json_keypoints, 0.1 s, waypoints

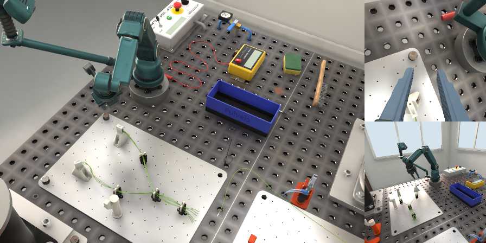R 151 -155 135, -48 5 -88, -30 93 21, 36. Camera 978 -169 1020, -61 19 -77, 26 97 4
{"arm": {"points": [208.7, -160.3, 239.9, 159.2, -180.7, 128.9, 142.7, -128.5, 140.8]}}

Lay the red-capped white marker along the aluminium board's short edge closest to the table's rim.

{"arm": {"points": [196.5, -177.3, 228.4, 132.4, -189.5, 123.9, 126.4, -135.2, 136.2]}}
